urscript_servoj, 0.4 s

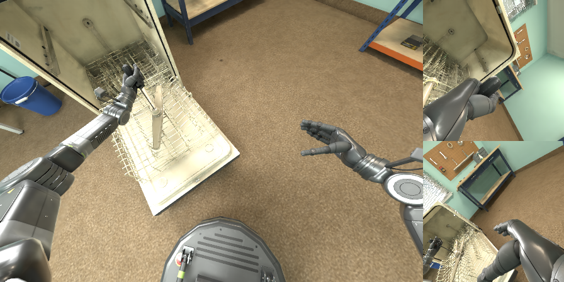R joints 24 44 -4 113 92 -36 37, 561 -191 375, 10 97 -24, 98 -14 -15, 96, tips 15 -12 123, 21 106 124, 4 106 125, -13 107 122, -28 104 102. L joints 71 54 -56 59 52 29 106, 780 431 406, 69 -72 7, -72 -69 -8, 0, tips 37 -77 93, 20 -41 68, 4 -38 66, -9 -36 55, -28 -32 56. Torso joints 5. Camera 329 19 800, 39 17 -91, 18 -98 -11
servoj([0.4116, 0.7644, -0.0622, 1.9698, 1.6099, -0.6222, 0.6487]) # right
rq_move(0) # right
set_thumb([0.015, -0.012, 0.123]) # right
set_index([0.021, 0.106, 0.124]) # right
set_middle([0.004, 0.106, 0.125]) # right
set_ring([-0.013, 0.107, 0.122]) # right
set_little([-0.028, 0.104, 0.102]) # right
servoj([1.2319, 0.9502, -0.9833, 1.0348, 0.9092, 0.5068, 1.8550]) # left
rq_move(255) # left
set_thumb([0.037, -0.077, 0.093]) # left
set_index([0.020, -0.041, 0.068]) # left
set_middle([0.004, -0.038, 0.066]) # left
set_ring([-0.009, -0.036, 0.055]) # left
set_little([-0.028, -0.032, 0.056]) # left
set_torso([0.005])

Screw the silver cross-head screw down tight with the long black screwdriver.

servoj([0.4117, 0.7625, -0.0642, 1.9667, 1.6103, -0.6224, 0.6457]) # right
servoj([0.9555, 0.6913, -0.3343, 1.1780, 1.4564, 0.2554, 0.8358]) # left
set_thumb([0.033, -0.083, 0.087]) # left
set_index([0.021, -0.041, 0.060]) # left
set_middle([0.003, -0.041, 0.062]) # left
set_ring([-0.008, -0.038, 0.054]) # left
set_little([-0.028, -0.033, 0.056]) # left
